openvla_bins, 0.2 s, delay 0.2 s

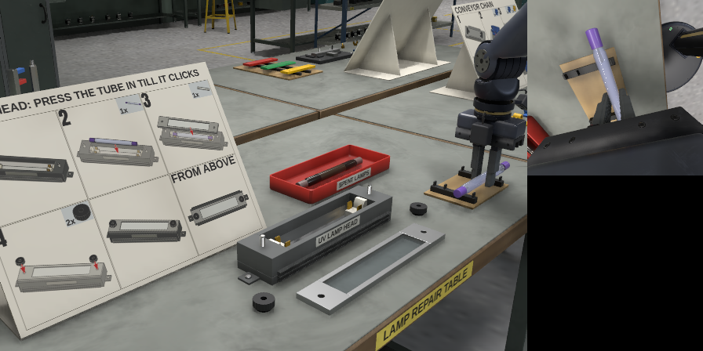R 413 5 1145, 0 93 37, 71 26 -65, 17. Base. Camera 1316, 0 -93 -37

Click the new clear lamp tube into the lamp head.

126 110 120 128 128 128 28 128 128 128
